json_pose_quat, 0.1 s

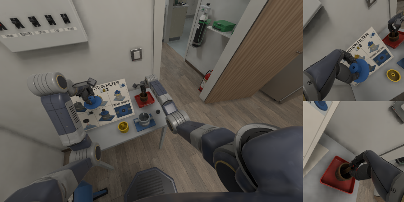R 710 -108 120, 1 2 -100, 99 14 1, 3, tips 14 38 125, 24 60 127, 6 53 125, -10 43 56, -22 42 51. L 523 200 331, 0 0 -100, -100 0 0, 26, tips 15 -25 124, 24 -66 126, 6 -66 125, -10 -43 56, -22 -42 51. Base. Camera 109 -19 750, 61 -16 -78, -25 -97 0
{"right": {"position": [0.710, -0.108, 0.120], "rotation": [0.005, -0.657, -0.754, -0.010], "gripper": 0.003, "thumb": [0.014, 0.038, 0.125], "index": [0.024, 0.060, 0.127], "middle": [0.006, 0.053, 0.125], "ring": [-0.010, 0.043, 0.056], "little": [-0.022, 0.042, 0.051]}, "left": {"position": [0.523, 0.200, 0.331], "rotation": [0.001, 0.707, -0.707, -0.001], "gripper": 0.026, "thumb": [0.015, -0.025, 0.124], "index": [0.024, -0.066, 0.126], "middle": [0.006, -0.066, 0.125], "ring": [-0.010, -0.043, 0.056], "little": [-0.022, -0.042, 0.051]}, "base": [0.000, 0.000, 0.000]}

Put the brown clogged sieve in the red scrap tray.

{"right": {"position": [0.709, -0.111, 0.100], "rotation": [0.011, -0.656, -0.754, -0.022], "gripper": 0.000, "thumb": [0.021, 0.053, 0.119], "index": [0.022, 0.045, 0.122], "middle": [0.006, 0.052, 0.125], "ring": [-0.010, 0.044, 0.055], "little": [-0.021, 0.041, 0.052]}, "left": {"position": [0.523, 0.200, 0.332], "gripper": 0.011, "thumb": [0.018, -0.040, 0.120], "index": [0.023, -0.057, 0.123], "middle": [0.006, -0.060, 0.123], "little": [-0.022, -0.042, 0.050]}}
